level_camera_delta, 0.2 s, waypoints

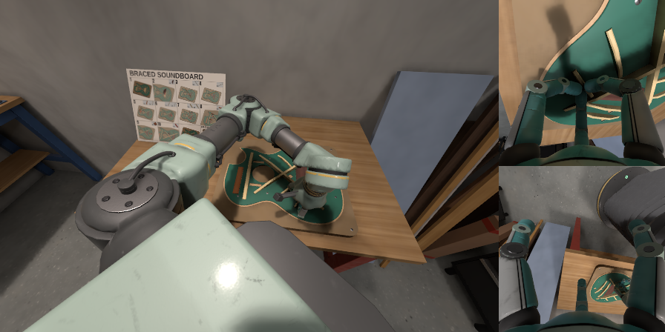R 429 311 -72, 0 100 0, -91 0 42, 142, tips 0 -82 147, 71 41 147, -71 41 147. L 169 497 261, 5 97 22, -65 -13 75, 4, tips 0 13 134, 7 -5 131, -6 -5 132. Base. Head 45 50. Camera 530, 0 77 64, 100 0 0

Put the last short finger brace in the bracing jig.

R500500500499501500500i500500500m500500500 L500502498496499509496t500495497i498502498m502502498 B500500500
